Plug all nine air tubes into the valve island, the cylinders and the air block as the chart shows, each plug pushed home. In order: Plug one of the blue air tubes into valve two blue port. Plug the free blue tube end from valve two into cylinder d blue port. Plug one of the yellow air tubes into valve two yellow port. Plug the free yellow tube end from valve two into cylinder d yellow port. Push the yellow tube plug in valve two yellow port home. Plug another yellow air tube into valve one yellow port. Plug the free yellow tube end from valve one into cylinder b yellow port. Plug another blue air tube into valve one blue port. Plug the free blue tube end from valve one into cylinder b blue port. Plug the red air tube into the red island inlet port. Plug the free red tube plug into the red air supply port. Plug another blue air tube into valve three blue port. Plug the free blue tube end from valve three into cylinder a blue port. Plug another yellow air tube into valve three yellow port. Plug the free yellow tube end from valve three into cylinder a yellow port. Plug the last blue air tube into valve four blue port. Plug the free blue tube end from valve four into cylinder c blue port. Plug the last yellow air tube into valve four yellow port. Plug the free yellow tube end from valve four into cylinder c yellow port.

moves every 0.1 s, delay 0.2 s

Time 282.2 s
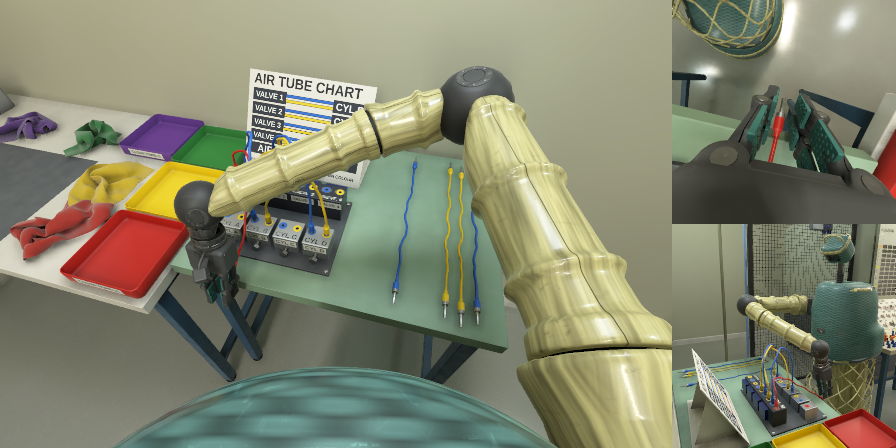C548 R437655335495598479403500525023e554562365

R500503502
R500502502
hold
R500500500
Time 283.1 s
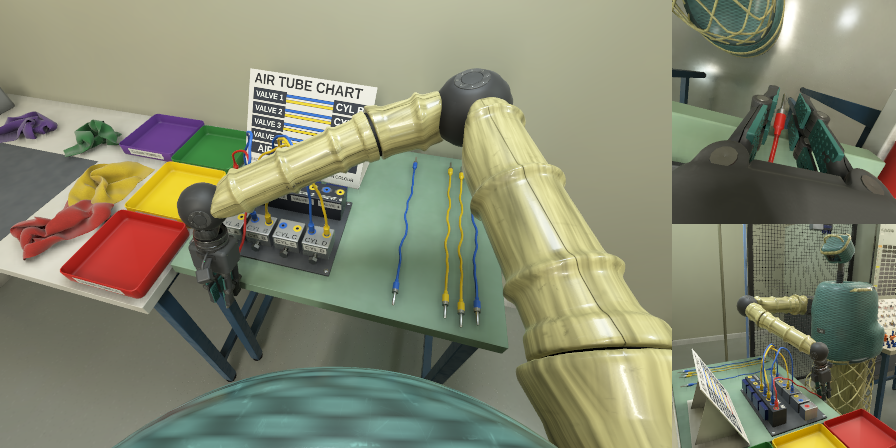C548 R438657337495598480403500525023e554563365

hold
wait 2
R500495499
R500489498
R499481496
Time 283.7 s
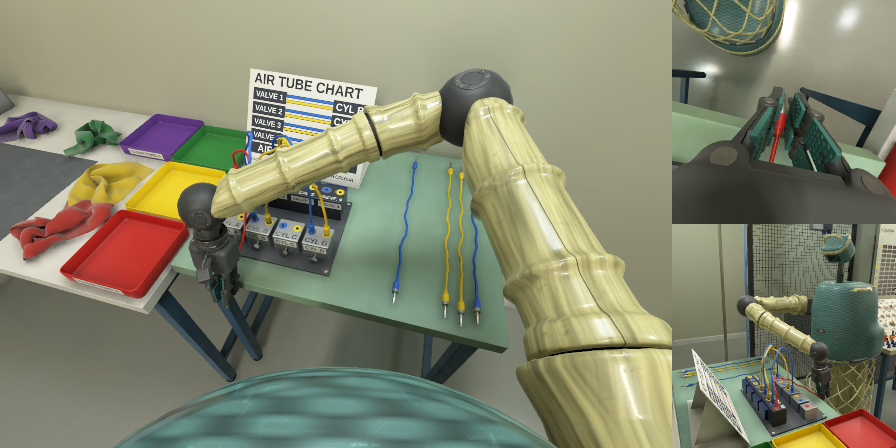C548 R438657337495598480403500525013e554563365

R498475496
R496469502504502499500
R493466508508503497500
R490468512511503496500
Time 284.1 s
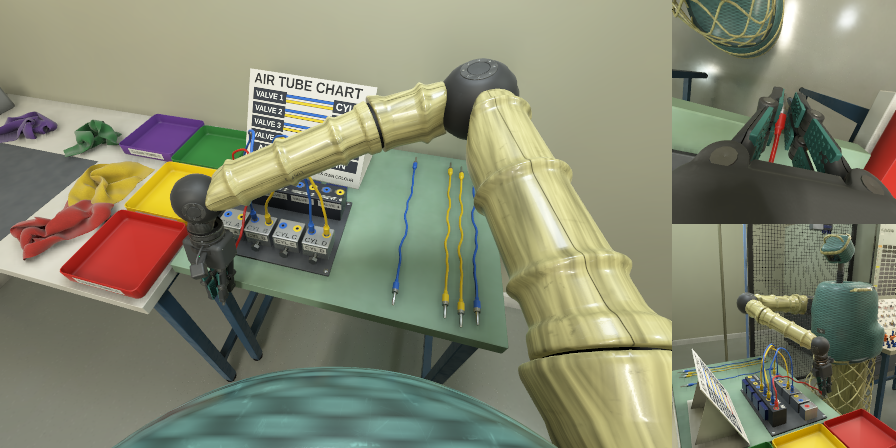C548 R438649336495598480403500525013e554558365

R487473515513504496500
R484477517514505496500
R482481518514505495500
R482484519514504495500
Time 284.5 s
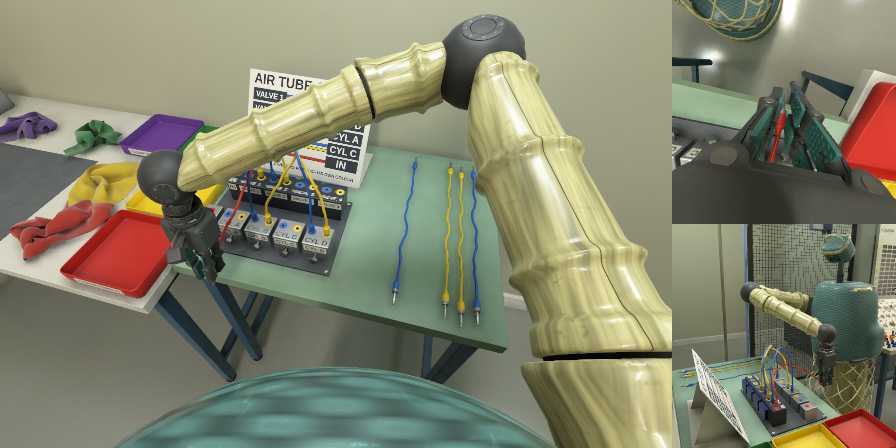C548 R434636341499600496405500530013e548542362

R482487520514504495500
R483488521514505494500
R484489523514505494500
R485492526514504494500
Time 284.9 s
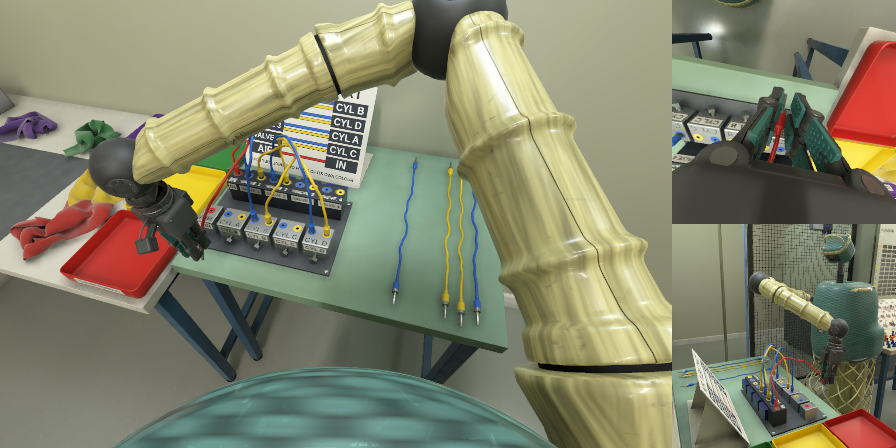C548 R426628349507599516407500537013e534530356

R486494529514505494500
R488496531514505494500
R491498533513505494500
R495500533511504495500
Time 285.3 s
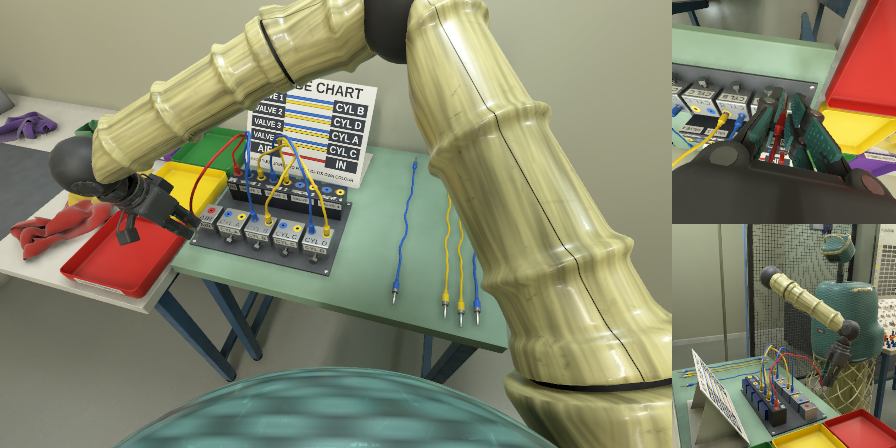C548 R419625360518592534410501544013e519523350

R499502533510502495500
R504507530507501496500
R505511524504500498500e500515507
R505512514e506520511
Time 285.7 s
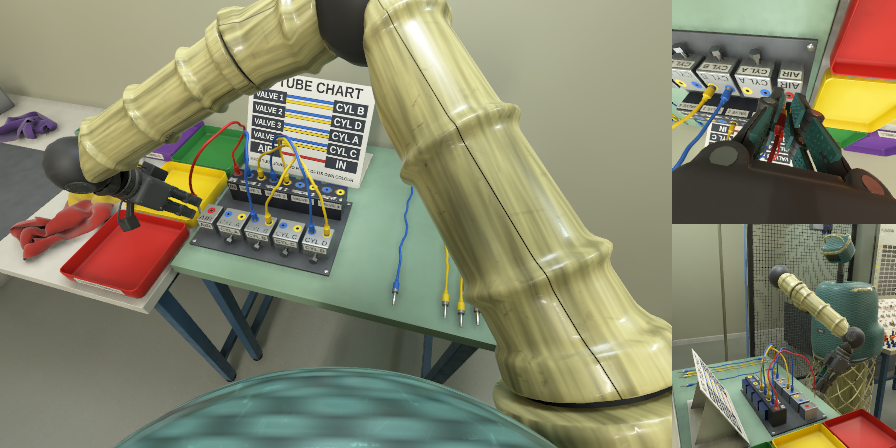C548 R417625375528584547413500550013e509523345

R503510506501500500500e505517509
hold
hold
hold
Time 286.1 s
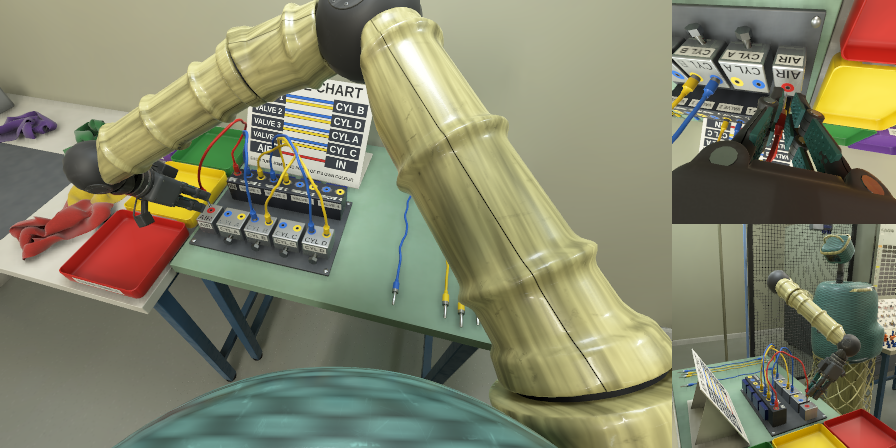C549 R418629382529581550414500550013e509529348

hold
hold
R500501500
R500504500498499501500
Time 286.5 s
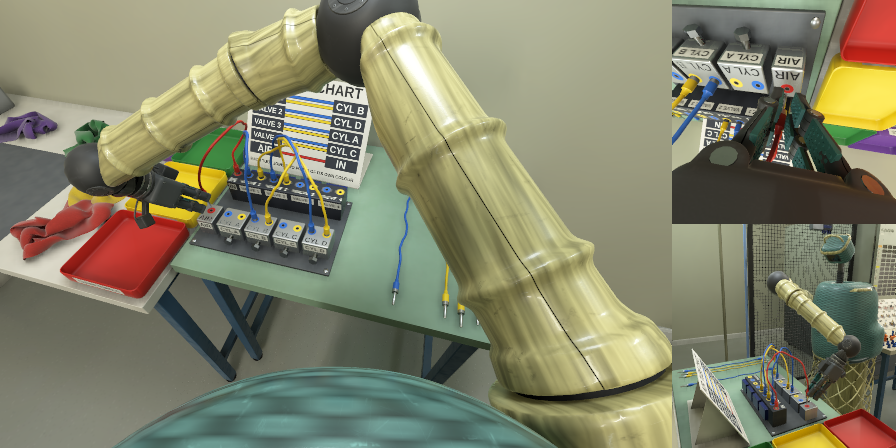C548 R418629382529581551414500550013e509530349

R500505500497499502500
R500503500
R500502500
R499502499
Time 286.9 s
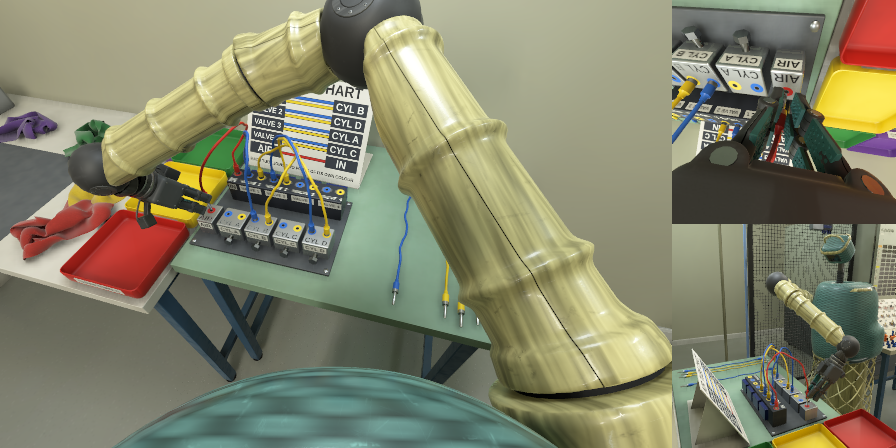C548 R418631382528583549413500549013e511531350

R500503500
R501503501
R501503500
R500504500
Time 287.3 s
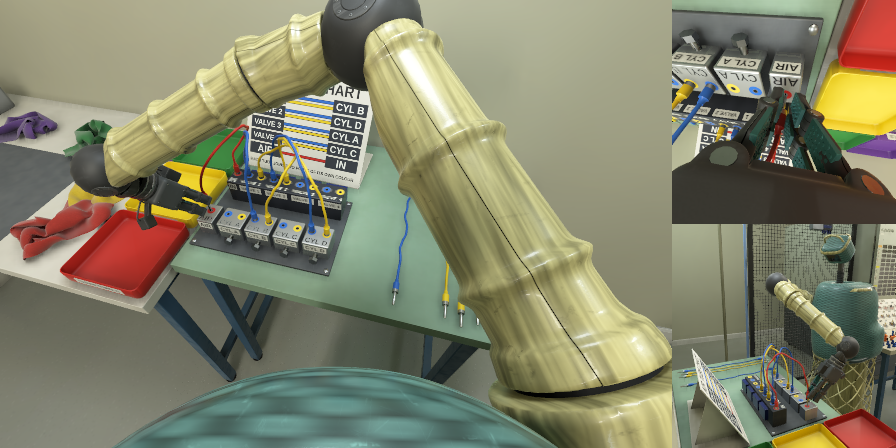C548 R418632382528583549413500549013e511532350

R500505501
R500504500
R500504500
R500505500
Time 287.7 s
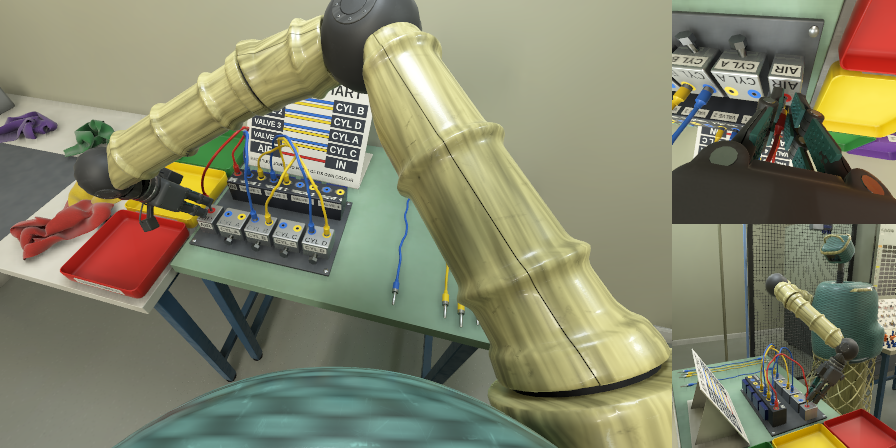C548 R418634382527583549413500549013e510533350

R501505500
hold
hold
hold
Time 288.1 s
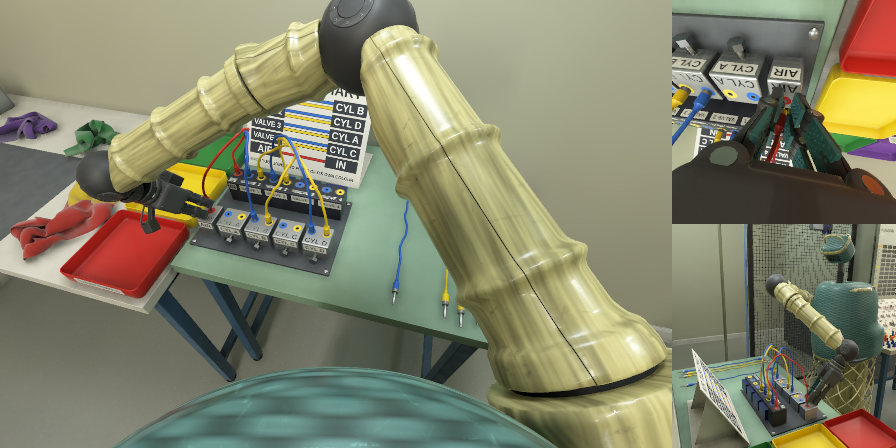C548 R418635382528583549413500549013e510533350

R500501501497500501514
R500500501494500503504
R501499501491500505500
R501497501489500506500
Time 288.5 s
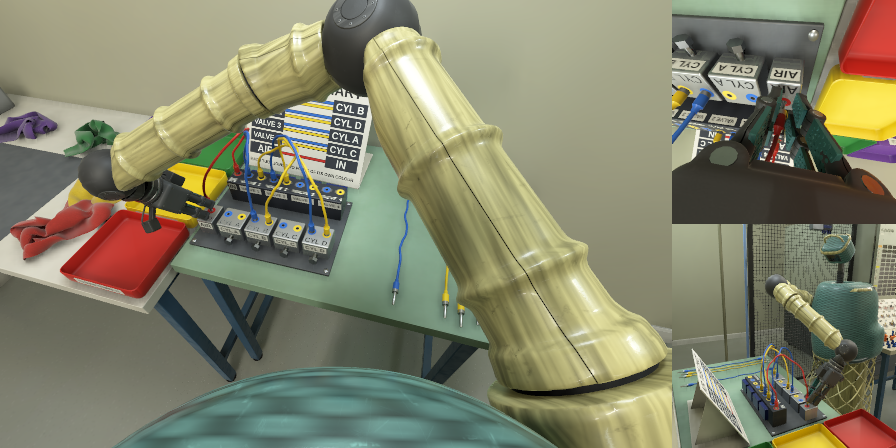C548 R418635382526584547413500549021e511534351

R501497501488500507500
R501498501488500507500
R501498501488500507500
R500498500488500506500
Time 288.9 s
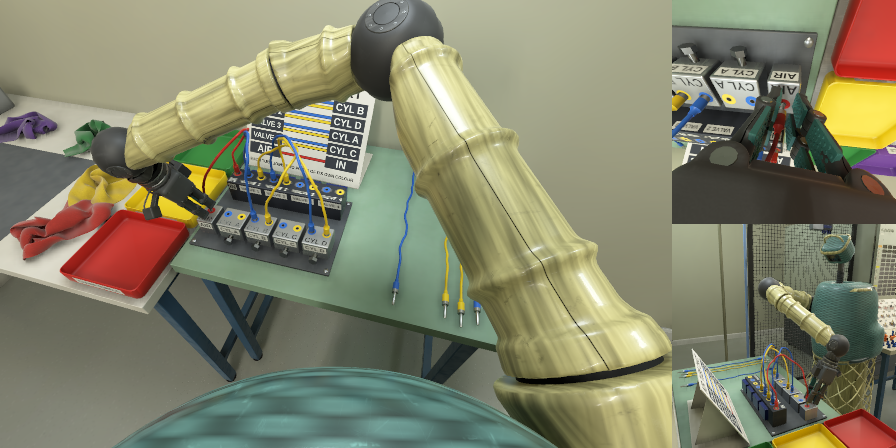C548 R419634382518593532413500549017e519538355

R501498500490500505500
R501499500493500504500
hold
R500500500499500501500
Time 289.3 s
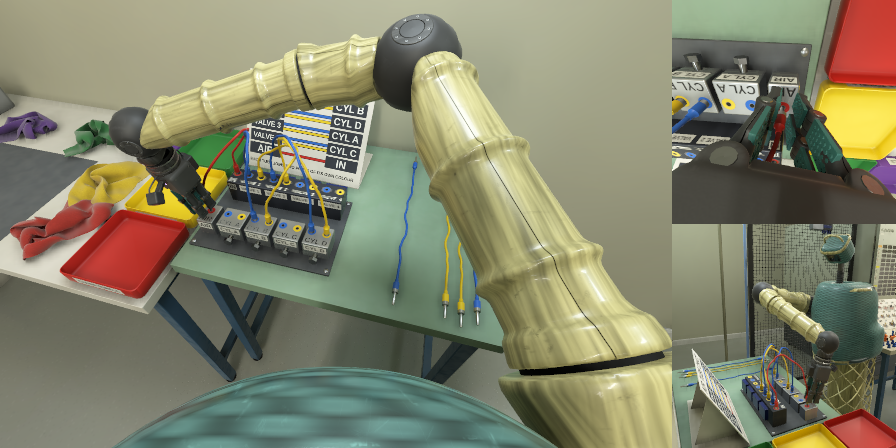C548 R419634382510598517413501549017e527543359

hold
hold
R500500500500500500483
hold
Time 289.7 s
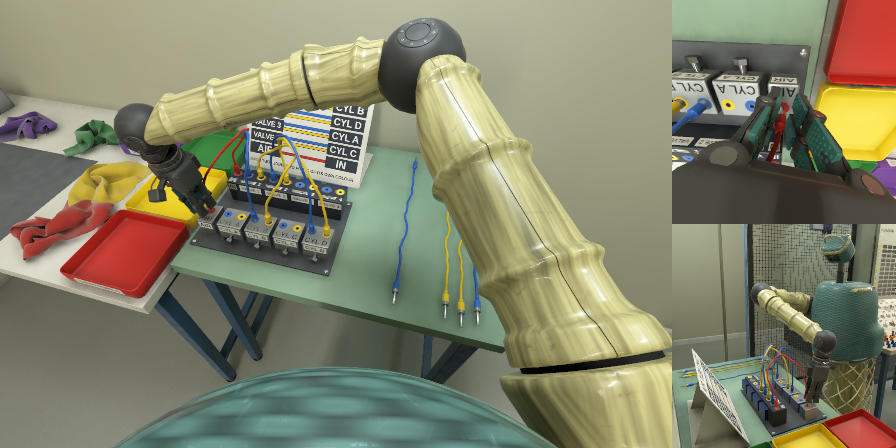C548 R419634383509598515413500549017e529545359

hold
hold
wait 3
R499501499
R499503499
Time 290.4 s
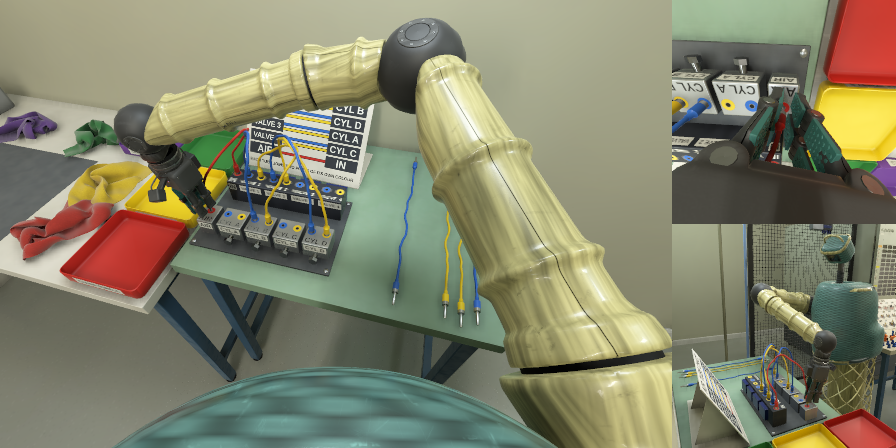C548 R419634383509598515413500549013e529545359

R500505499
R500507499
R500508499
R500510499499501500500
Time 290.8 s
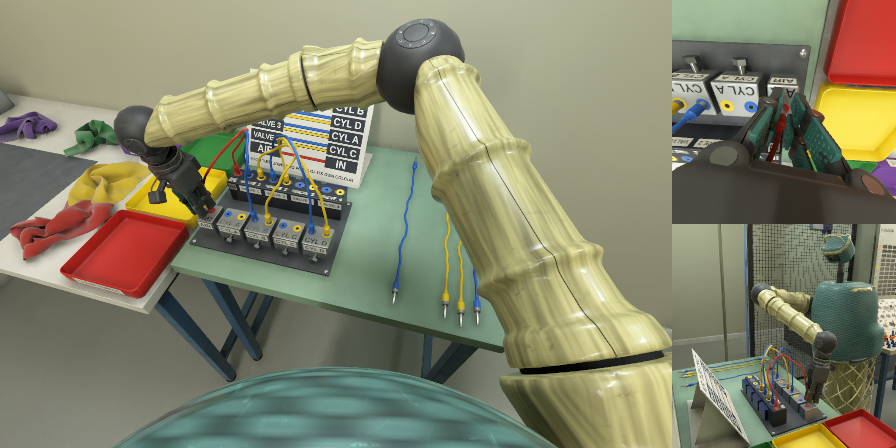C548 R419634383509598516413500549013e529545359

R500511500
R501512500
R501511500
R501510500
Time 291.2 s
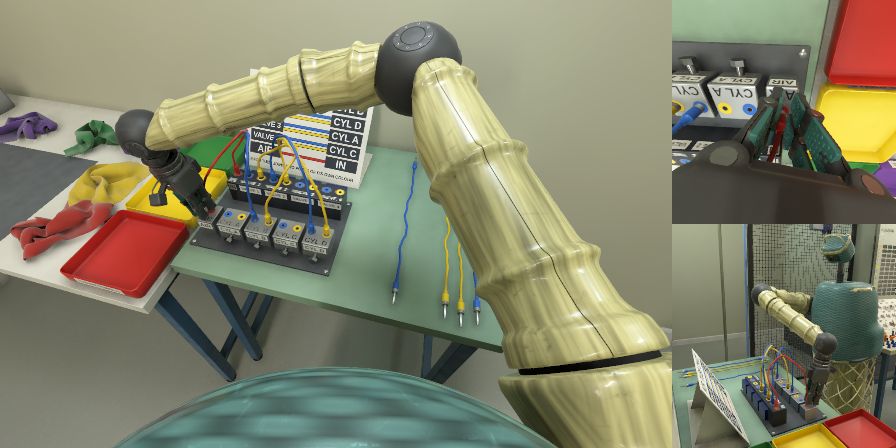C548 R419636383509598516413500550013e528546360

R501508499
R501508499
hold
hold
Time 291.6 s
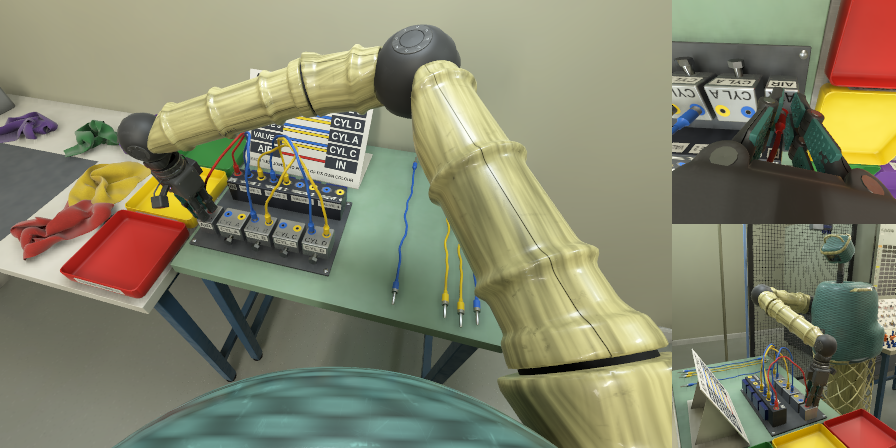C548 R419638383509598516413500550013e528547360

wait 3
R501505500
R501502500
R501499500
R500496500
hold
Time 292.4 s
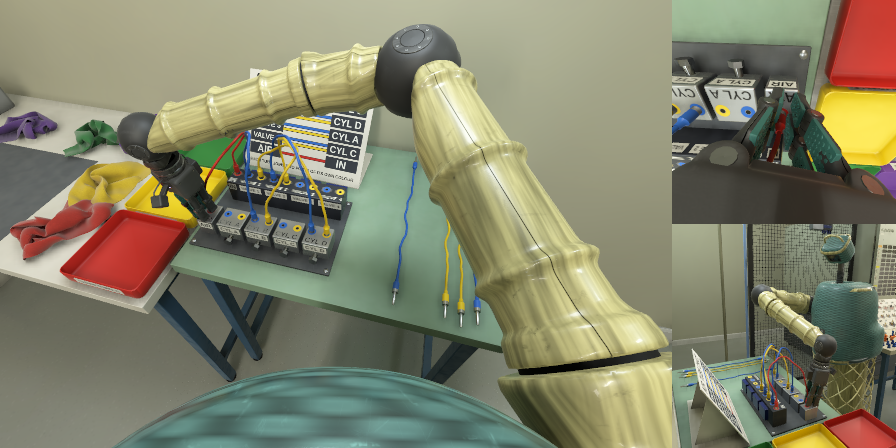C548 R419637383509598516413500550013e528546360

R500496499
hold
hold
hold
R500496499501500500515
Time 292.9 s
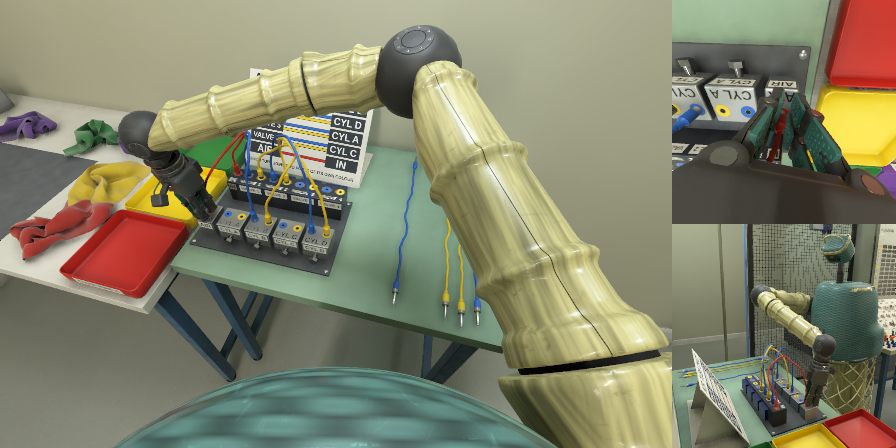C549 R419637383509599515413500550013e529547359

R500497499501500500510
hold
hold
hold
hold
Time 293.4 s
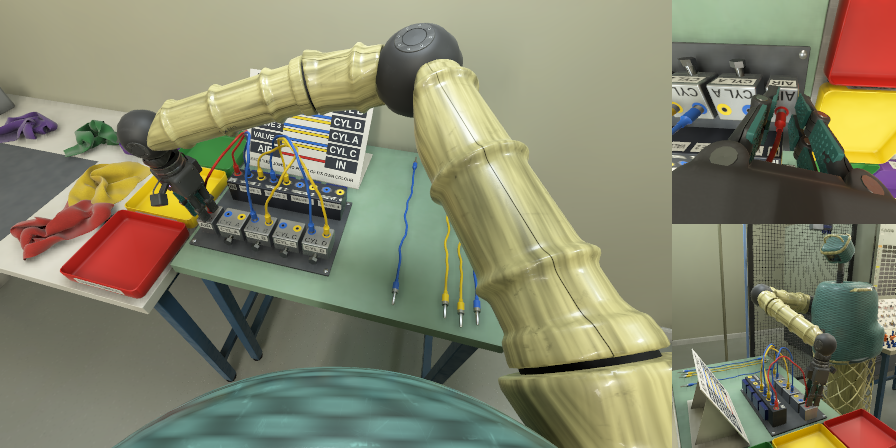C548 R419636383508598515413500550023e528546360

hold
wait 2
R500496498
R498491495
R495483492499500500500
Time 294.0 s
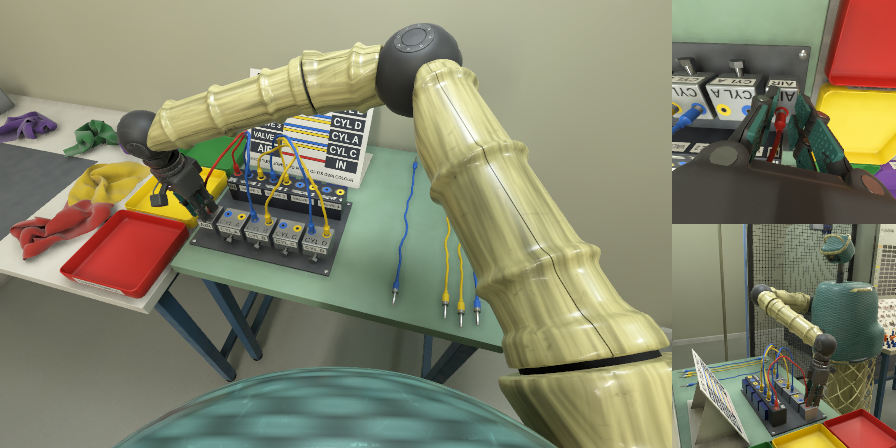C548 R419637383509598515413500550023e528546360

R493478488498500501500
R493474482498500501500
R494474476497500501500
R499479470497501501500
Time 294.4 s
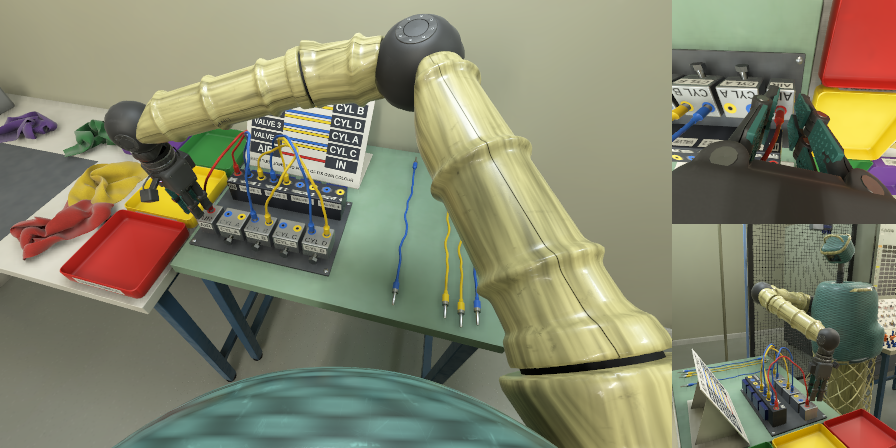C548 R417630379508599514413500550023e528543359

R505486467498502501500
R512491466499503501500
R515493466498504501500
R518494468498505501500
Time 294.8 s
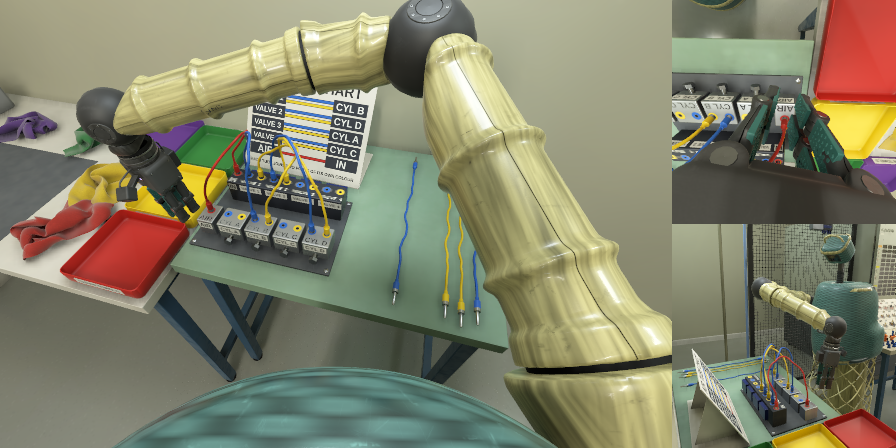C548 R417621367507599511414500551023e530537357

R522494471498505500500
R528495477498506500500
R532496482498507501500
R535497488497508501500
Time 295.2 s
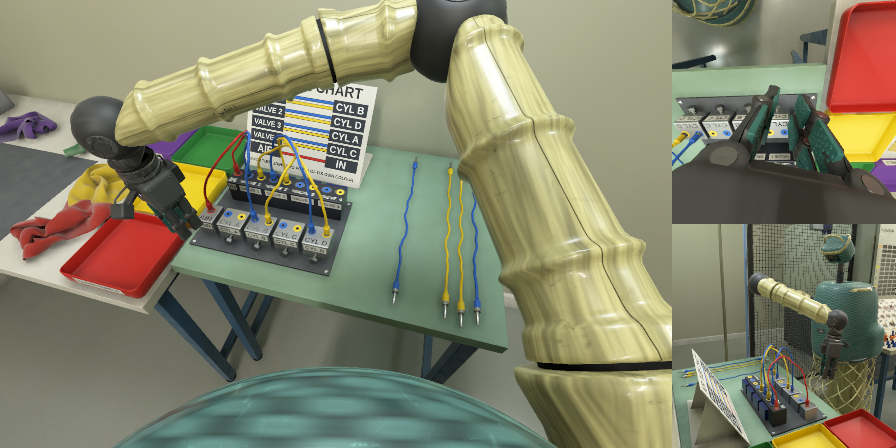C548 R424618353506599509418500557023e538532357

R537498492497509501500
R537497493498510501500e538499500
R537496492498510501500
R537498493498510501500
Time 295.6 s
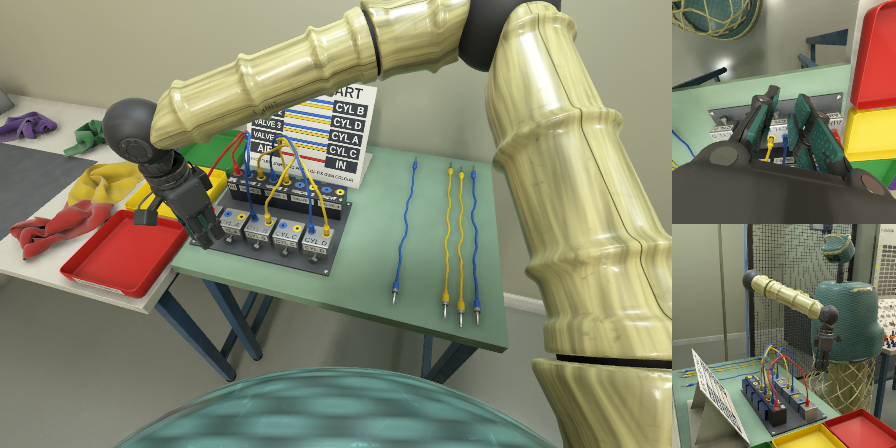C548 R439617347504600506425500566023e552529357

R537500494498510501500
R538500493498511501500
R539498492499512501500
R538497493499512501500
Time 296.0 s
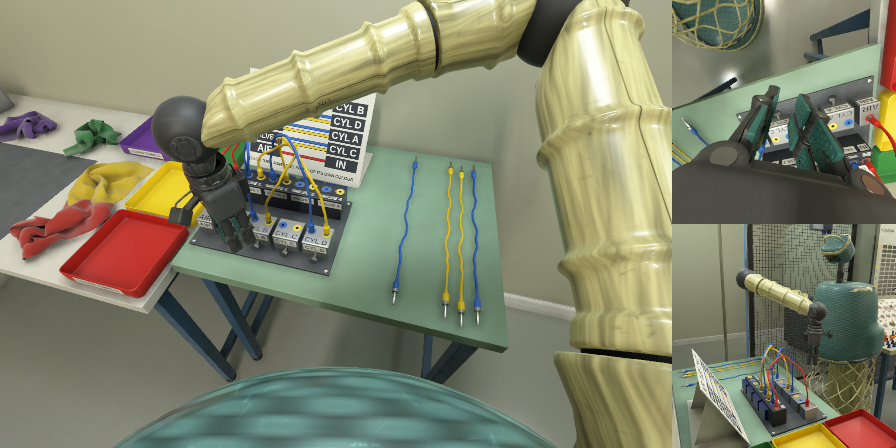C548 R455615344503600503436499577023e569527356

R536497494498512501500
R535499494498513501500
R535500493498514501500
R534499494499515502500e540502487
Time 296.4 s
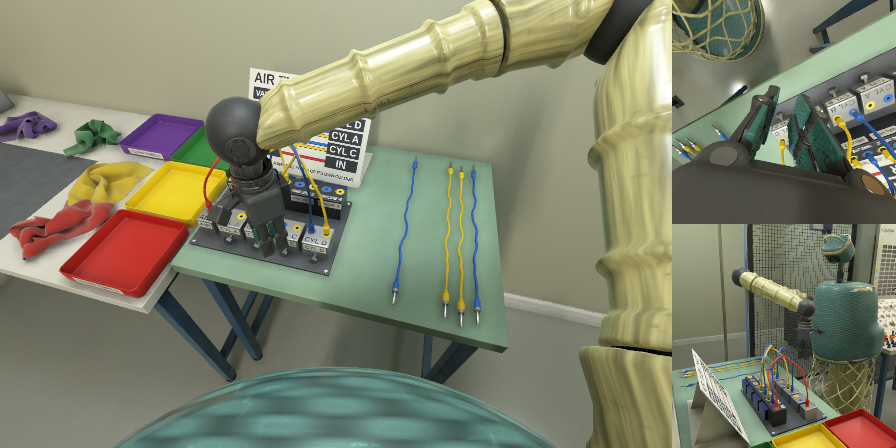C548 R472614341500600501451499587023e587525352

R532498496499516503500
R530498499498516503500
R528498502499516503500
R527498505499516503500
